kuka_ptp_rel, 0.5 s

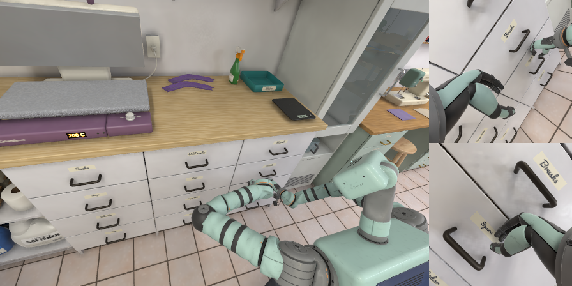R joints 84 41 -98 79 -6 -68 144, 700 -113 124, 54 6 -84, 84 9 54, 12, tips 13 27 104, 17 52 105, 3 52 105. L joints 83 61 -62 125 64 -91 97, 575 107 300, 1 0 -100, -97 25 -1, 42, tips 13 -12 104, 18 -66 105, 3 -67 105. Torso joints 9. Base. Camera 106 561 1133, 69 -29 -66, -28 -95 13

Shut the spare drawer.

R: PTP_REL {A1 0.10, A2 -0.01, A3 0.10, A4 -0.29, A5 -0.04, A6 0.41, A7 -0.17}
R: GRIP(19.4)
R: SET_thumb({thumb_x 0.0, thumb_y -4.4, thumb_z -0.2})
R: SET_index({index_x 0.0, index_y 3.9, index_z 0.0})
R: SET_middle({middle_x -0.1, middle_y 5.3, middle_z 0.3})
L: PTP_REL {A1 0.17, A2 0.08, A3 0.11, A4 -0.09, A5 0.30, A6 0.01, A7 -0.15}
L: GRIP(43.2)
L: SET_thumb({thumb_x 0.0, thumb_y 1.0, thumb_z 0.0})
L: SET_middle({middle_x 0.2, middle_y -0.9, middle_z 0.3})
